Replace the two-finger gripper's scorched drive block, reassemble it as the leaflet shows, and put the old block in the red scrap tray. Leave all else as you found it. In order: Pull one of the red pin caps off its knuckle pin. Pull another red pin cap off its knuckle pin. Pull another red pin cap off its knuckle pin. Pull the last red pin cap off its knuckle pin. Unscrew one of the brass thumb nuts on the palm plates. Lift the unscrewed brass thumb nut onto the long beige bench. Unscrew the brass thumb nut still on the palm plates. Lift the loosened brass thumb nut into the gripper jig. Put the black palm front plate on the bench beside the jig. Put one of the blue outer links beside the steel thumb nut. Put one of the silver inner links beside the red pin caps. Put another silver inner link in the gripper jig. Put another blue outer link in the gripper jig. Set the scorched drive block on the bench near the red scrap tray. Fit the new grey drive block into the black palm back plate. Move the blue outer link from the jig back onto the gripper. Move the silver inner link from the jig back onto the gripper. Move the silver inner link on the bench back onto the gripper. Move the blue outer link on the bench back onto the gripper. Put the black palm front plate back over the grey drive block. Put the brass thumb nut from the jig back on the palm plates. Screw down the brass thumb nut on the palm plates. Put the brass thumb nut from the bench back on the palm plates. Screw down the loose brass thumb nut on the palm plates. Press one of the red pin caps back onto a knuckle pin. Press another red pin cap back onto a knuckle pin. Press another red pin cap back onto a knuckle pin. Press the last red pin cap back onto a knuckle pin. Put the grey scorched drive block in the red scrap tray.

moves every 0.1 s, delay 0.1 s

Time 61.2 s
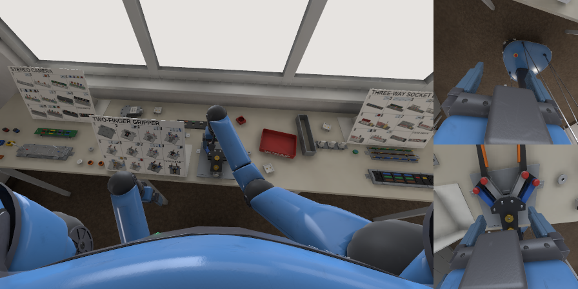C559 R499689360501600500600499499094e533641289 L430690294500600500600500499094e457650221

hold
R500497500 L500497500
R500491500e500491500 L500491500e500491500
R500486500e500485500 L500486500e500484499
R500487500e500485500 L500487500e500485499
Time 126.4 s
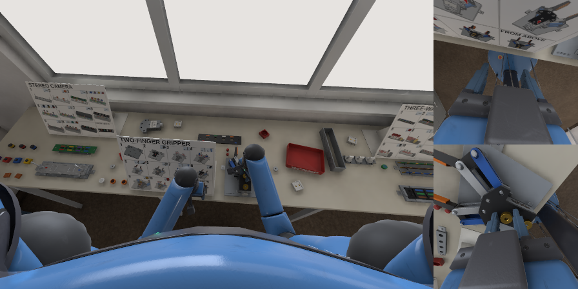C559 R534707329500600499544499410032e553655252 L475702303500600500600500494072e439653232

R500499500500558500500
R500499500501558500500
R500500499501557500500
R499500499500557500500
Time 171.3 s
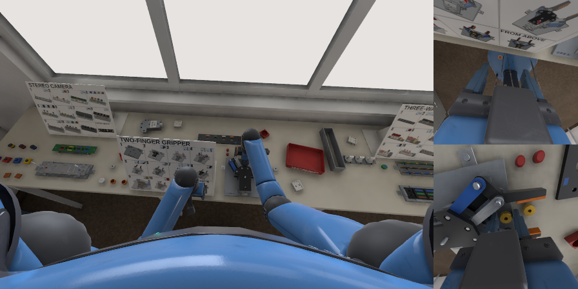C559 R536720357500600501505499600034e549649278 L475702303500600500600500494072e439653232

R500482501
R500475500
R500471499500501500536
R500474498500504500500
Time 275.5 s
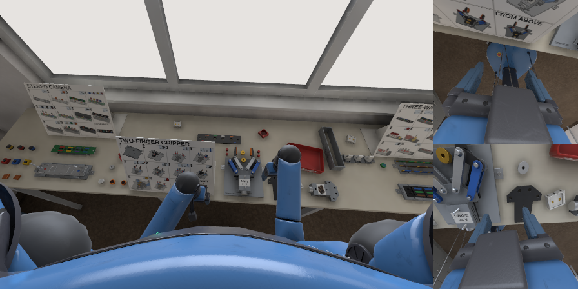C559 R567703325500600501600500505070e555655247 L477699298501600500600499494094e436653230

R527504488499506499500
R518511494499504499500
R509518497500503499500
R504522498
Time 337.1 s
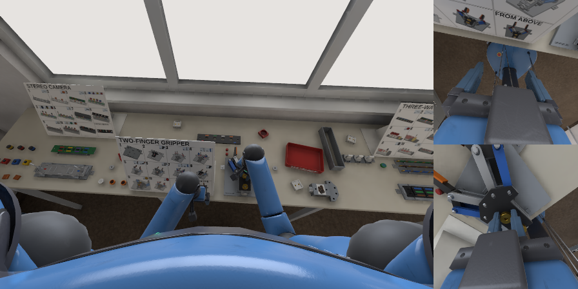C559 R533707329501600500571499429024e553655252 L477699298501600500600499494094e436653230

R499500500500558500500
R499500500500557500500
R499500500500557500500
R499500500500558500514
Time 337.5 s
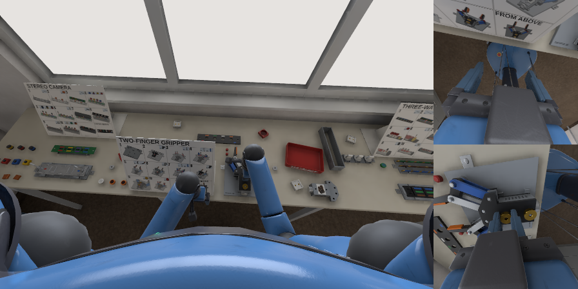C559 R533707329500600499490499400024e553655252 L477699298501600500600499494094e436653230

R499500500500558500508
R499500500500553500500
R499500501500533500500
R500499501500508500500
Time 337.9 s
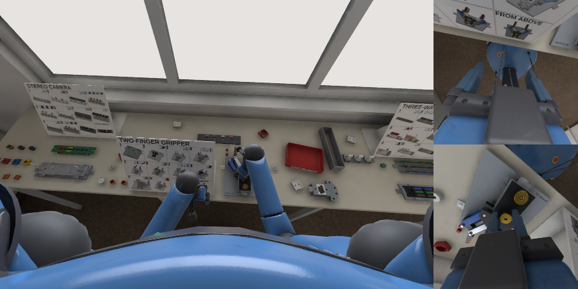C559 R533707329500600499418499442036e553655252 L477699298501600500600499494094e436653230

R500499500500477500500
R500499499500453500500
R500500499500444500500
R500500500500442500500
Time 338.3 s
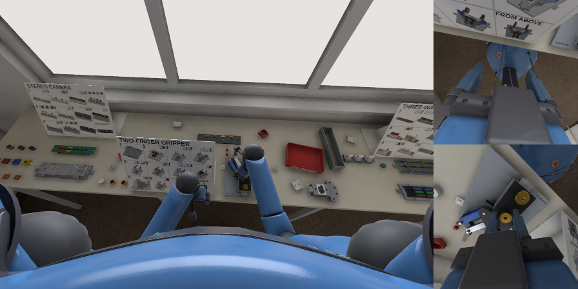C559 R533707329500600499436499423032e553655252 L477699298501600500600499494094e436653230

R500500500500442500500
R500500500500443500500
R500500500500443500500
R500500500500442500500
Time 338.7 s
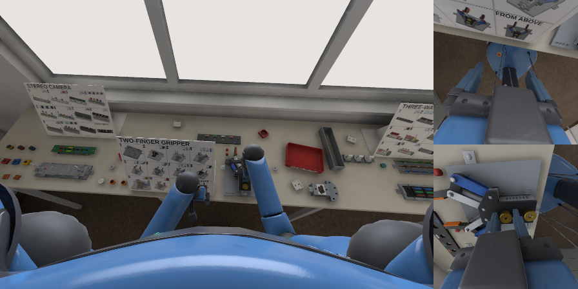C559 R533707329501600499519499402032e553655252 L477699298501600500600499494094e436653230

R500499500500442500500
R500499500500443500500
R500500500500443500500
R500500500500442500500
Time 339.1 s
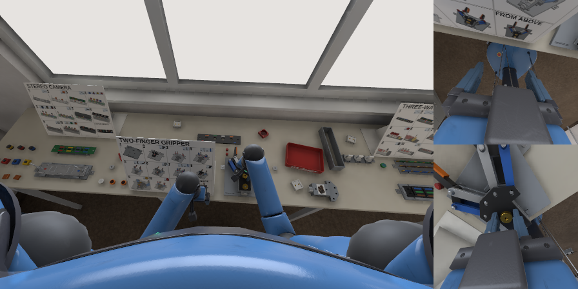C559 R533707329501600500588499453032e553655252 L477699298501600500600499494094e436653230

R500500500500442500500
R501500500500443500500
R501500499500443500500
R500500499500442500500
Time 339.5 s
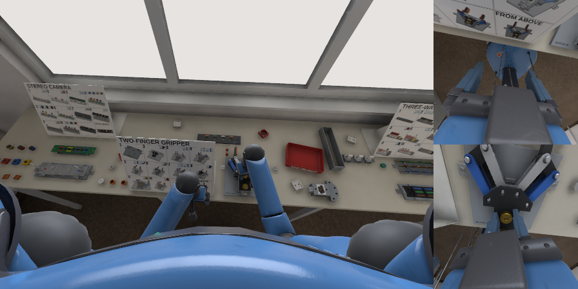C559 R534707329500600501592500538032e553655252 L477699298501600500600499494094e436653230

R499500500500442499500
R499499501500442499500
R500499500500443500500
R500500500500443500500
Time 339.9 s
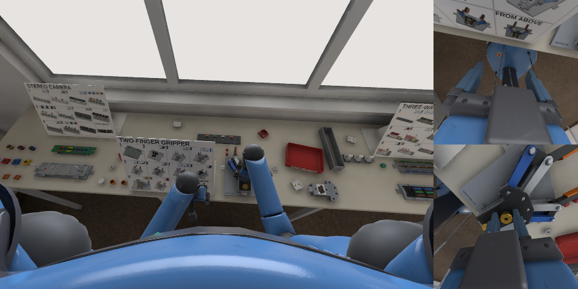C559 R534707330500600501528499596032e553655252 L477699298501600500600499494094e436653230

R500500500500442500500
R500499500500442500500
R500500500500443500500
R500500499500443500500
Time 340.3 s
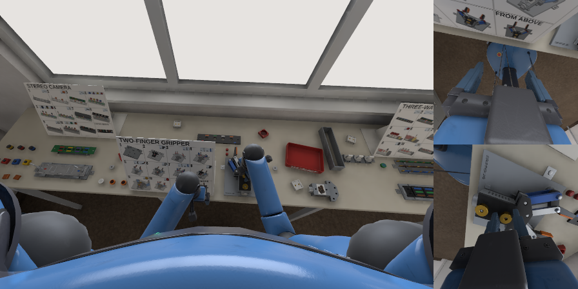C559 R533707330499600500444499583032e553655252 L477699298501600500600499494094e436653230

R500500499500442500500
R500500500500446500485
R500500500500467500500
R500500500500489500500
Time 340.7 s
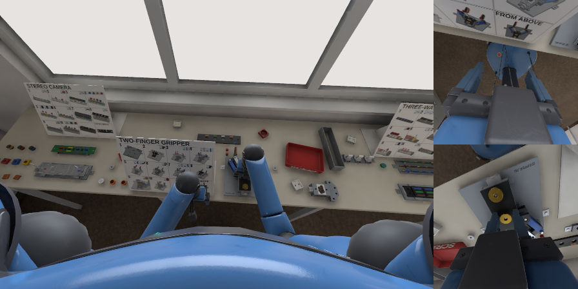C559 R533707330499600500401500511032e553655252 L477699298501600500600499494094e436653230

hold
R500500500
hold
R500500500500500500492
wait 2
R500499500500525500500
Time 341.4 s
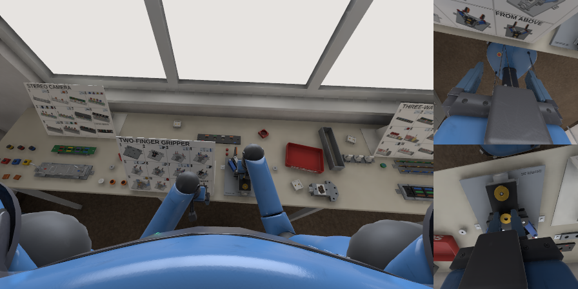C559 R533707330500600500400500501024e553655252 L477699298501600500600499494094e436653230

R500499500500550500500
R500499500500557500500
R500499500500557500500
R500499500500557500500
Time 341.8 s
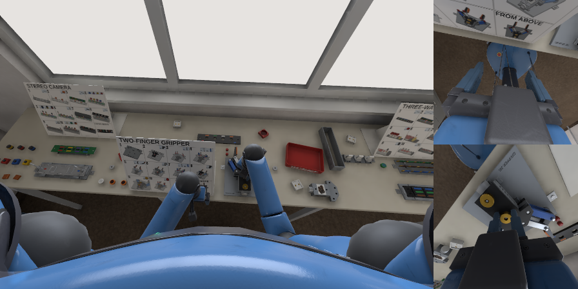C559 R533707330499600500425500566024e553655252 L477699298501600500600499494094e436653230

R500499500500557500500
R500499499500558500500
R500500499500558500500
R500500500500558500500
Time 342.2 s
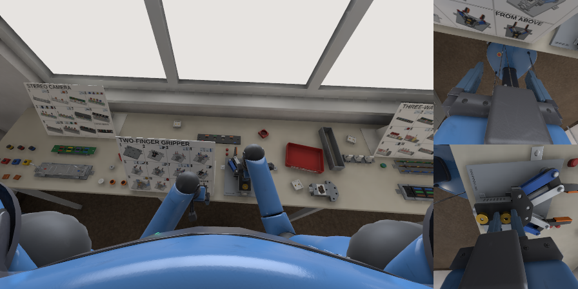C559 R534707330500600500503500600024e553655252 L477699298501600500600499494094e436653230

R500500500500558500500
R501500500500558500500
R501500500500557500500
R500500500500557500500
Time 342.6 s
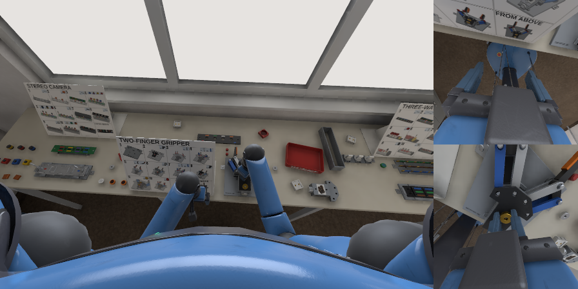C559 R534707329500600501579500561024e553655252 L477699298501600500600499494094e436653230

R500500500500558500500
R500500500500558500500
R500500499500558500500
R500500499500558500500
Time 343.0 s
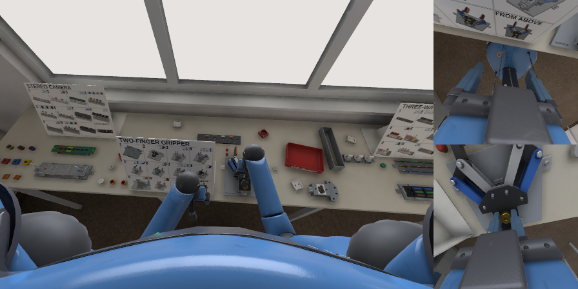C559 R534707329501600500597500477024e553655252 L477699298501600500600499494094e436653230

R500499500500558500500
R500499500500557500500
R500499500500557500500
R500499500500558500500
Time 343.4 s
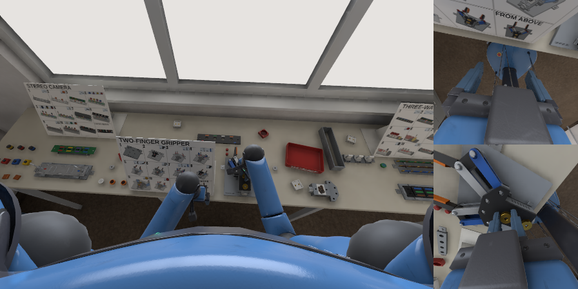C559 R533707329501600500544500410024e553655252 L477699298501600500600499494094e436653230

R500499501500558500500
R500499500500557500500
R500499500500558500515
R500499500500558500508
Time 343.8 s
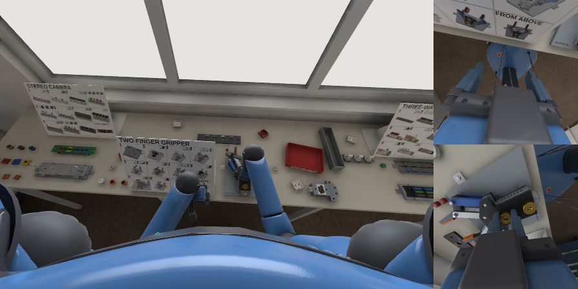C559 R533707329500600499458499409024e553655252 L477699298501600500600499494094e436653230

R500499500500554500500
R500499500500533500500
R500500500500507500500
R500500500500477500500
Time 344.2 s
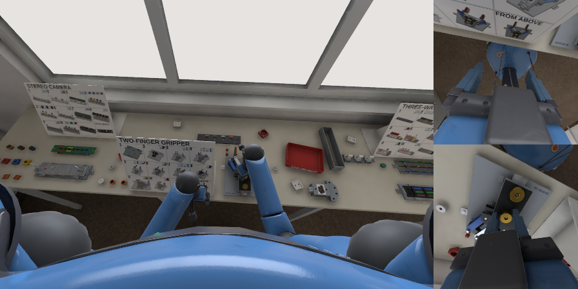C559 R533707330500600499413499450032e553655252 L477699298501600500600499494094e436653230

R500500499500453500500
R499501499500444500500
R499501500500442500500
R500500500500442500500
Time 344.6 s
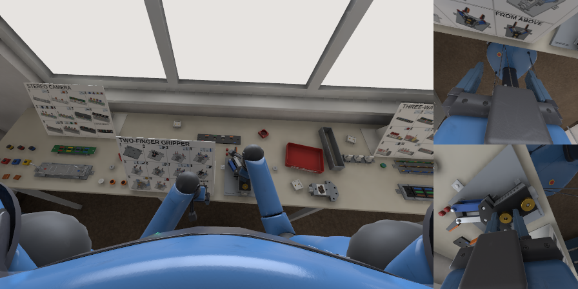C559 R533708329500600499465499406032e553655252 L477699298501600500600499494094e436653230

R500499500500443500500
R500499500500443500500
R500499500500442500500
R500500500499442500500
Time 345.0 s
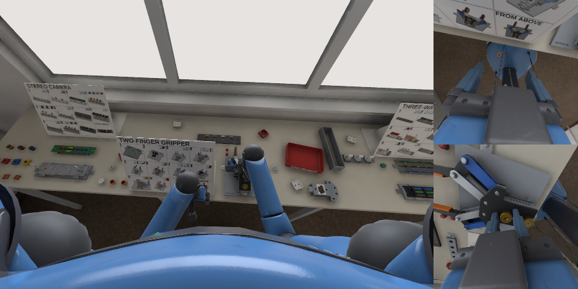C559 R533707329501600500550500413032e553655252 L477699298501600500600499494094e436653230

R500500500499443500500
R500500500500443500500
R500500500500442500500
R500499499500442500500
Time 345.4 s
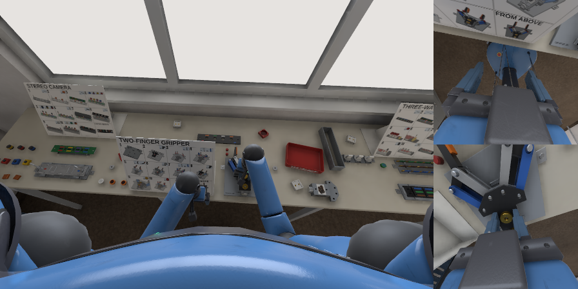C559 R534707329501600500599499484032e553655252 L477699298501600500600499494094e436653230

R500499500500442500500
R501500500500442500500
R501500500500443500500
R500500499500443500500
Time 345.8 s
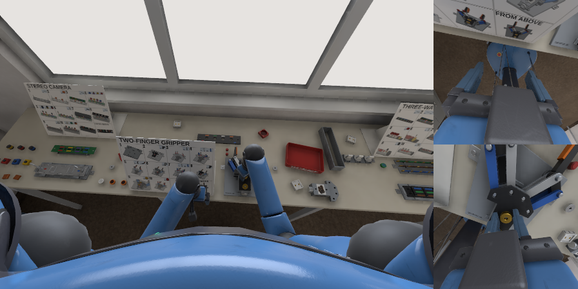C559 R534707329500600501575499567032e553655252 L477699298501600500600499494094e436653230

R500500500500442500500
R500500500500442500500
R499499500500443500500
R499499500500443500500
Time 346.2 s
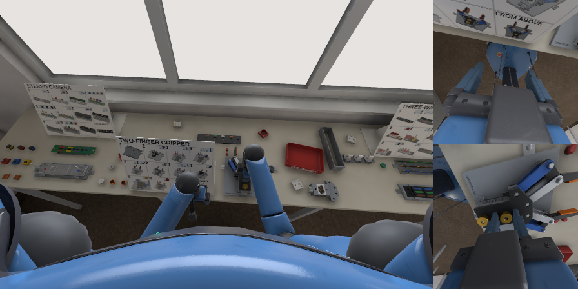C559 R534707330500600500496500600032e553655252 L477699298501600500600499494094e436653230

R499499500500442500500
R500500500500442500500
R500500500500443500500
R500500500500443500500
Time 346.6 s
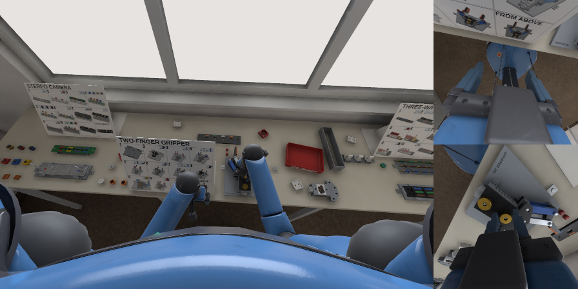C559 R533707330499600500420500560032e553655252 L477699298501600500600499494094e436653230

R500499499500446500485
R501499500500467500500
R501500500500489500500
hold
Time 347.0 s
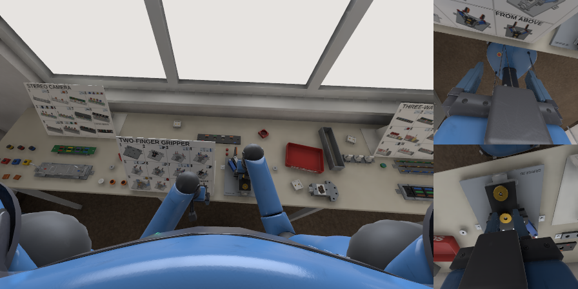C559 R533707330500600499400500502029e553655252 L477699298501600500600499494094e436653230

hold
hold
R500500500500500500492
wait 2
R499500500500525500500
R499501500500549500500
R500501500501556500500
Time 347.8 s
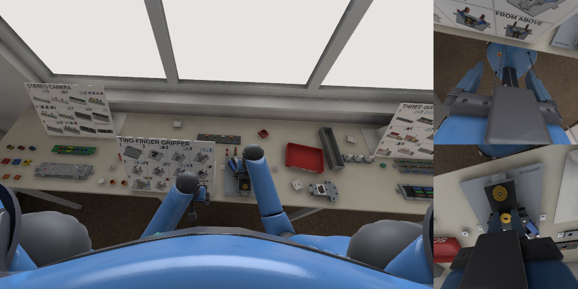C559 R533707330500600500401500517024e553655252 L477699298501600500600499494094e436653230

R500501500501558500500
R500501500500558500500
R500501500500558500500
R500502501500558500500
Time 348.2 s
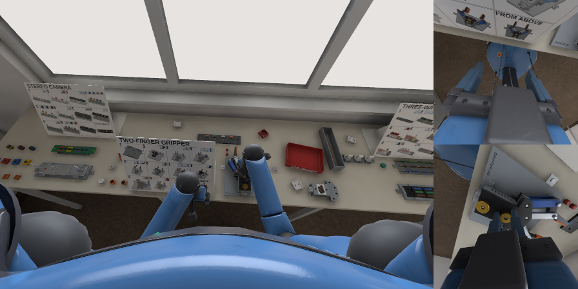C559 R534707330500600501450499586024e553655252 L477699298501600500600499494094e436653230

R500502501500558500500
R500502501500558500500
R500502500500558500500
R500502500500558500500
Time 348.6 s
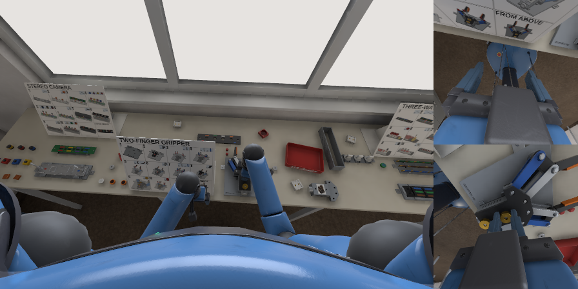C559 R534707330500600500535499594024e553655253 L477699298501600500600499494094e436653230

R500502500500558500500
R500502500500558500500
R500502500500558500500
R500502500500558500500
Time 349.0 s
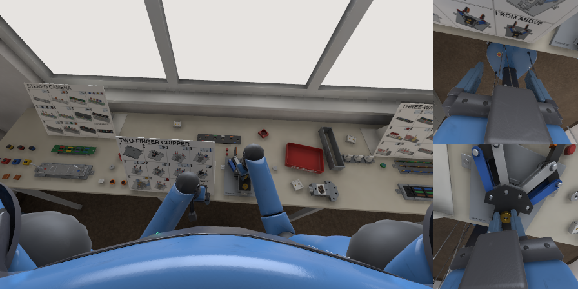C559 R534707329501600500595499532024e553655253 L477699298501600500600499494094e436653230

R500502500500558500500
R499502500500558500500
R499503500500558500500
R499503500500558500500
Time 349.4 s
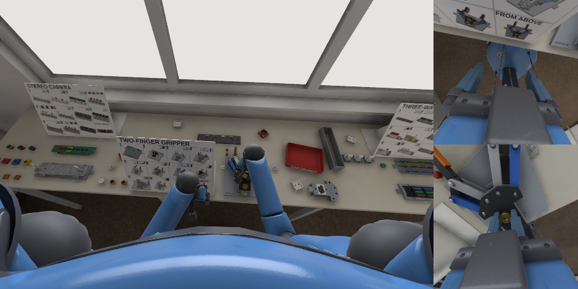C559 R533707329500600500585499447024e553655252 L477699298501600500600499494094e436653230

R500503500500558500500
R500503500500558500500
R500503500500558500500
R500503500500558500500
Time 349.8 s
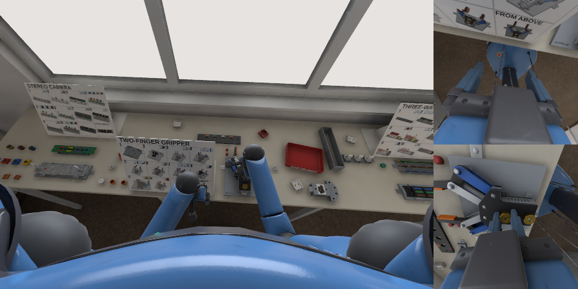C559 R533707329500600499512499401024e553655252 L477699298501600500600499494094e436653230

R500503500500558500515
R500503500500558500508
R500503500500554500500
R500503501500533500500
